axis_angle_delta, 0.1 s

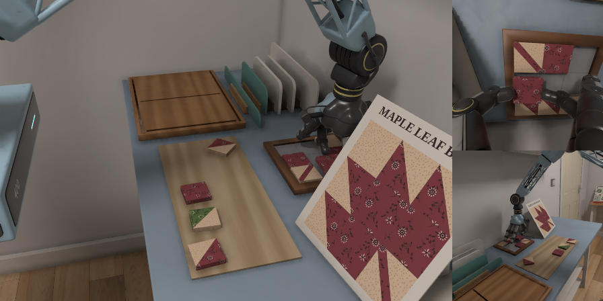R 787 147 46, -1 8 -100, 0 100 8, 47, tips 0 -37 158, 30 111 168, 0 34 161, -30 111 168. Camera 333 -595 598, 22 82 -53, 97 -26 1

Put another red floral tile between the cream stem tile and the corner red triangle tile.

position: -0.1 0.1 -0.3; rotation: -0.21 -0.79 0.57 0.3; gripper: 3.2; thumb: 0.0 0.2 -0.1; index: 0.0 0.5 -0.4; middle: 0.0 -0.4 -0.1; ring: 0.0 0.0 -0.1
